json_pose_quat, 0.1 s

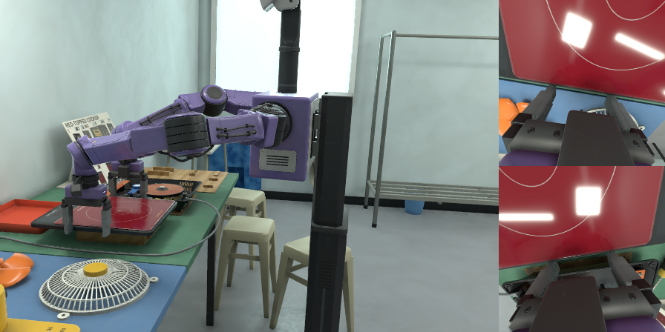R 547 110 63, 0 -2 -100, 99 11 0, 94. L 511 416 61, 0 2 -100, -99 -11 0, 94. Base. Camera -142 1447 510, 20 -95 -22, -98 -22 4
{"right": {"position": [0.547, 0.110, 0.063], "rotation": [0.006, 0.666, 0.746, -0.007], "gripper": 0.094}, "left": {"position": [0.511, 0.416, 0.061], "rotation": [0.008, -0.746, 0.666, 0.007], "gripper": 0.094}, "base": [0.000, 0.000, 0.000]}

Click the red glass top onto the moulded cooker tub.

{"right": {"position": [0.545, 0.100, 0.086], "rotation": [-0.001, 0.667, 0.745, 0.001]}, "left": {"position": [0.513, 0.391, 0.087], "rotation": [0.001, -0.744, 0.668, 0.000]}}
